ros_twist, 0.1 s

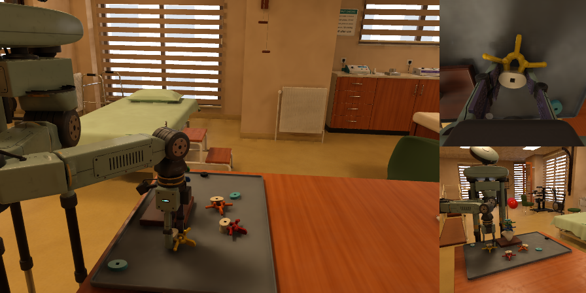R 574 -21 34, -1 0 -100, 14 -99 0, 44. Base. Camera 874 -642 501, -26 91 -32, 96 29 2

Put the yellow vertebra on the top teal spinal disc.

twist: {linear: {x: -0.002, y: 0.002, z: 0.010}, angular: {x: 0.00, y: 0.00, z: 0.00}}
gripper: {position: 0.034}
cmd_vel: {linear: {x: 0.000, y: 0.000}, angular: {z: 0.00}}
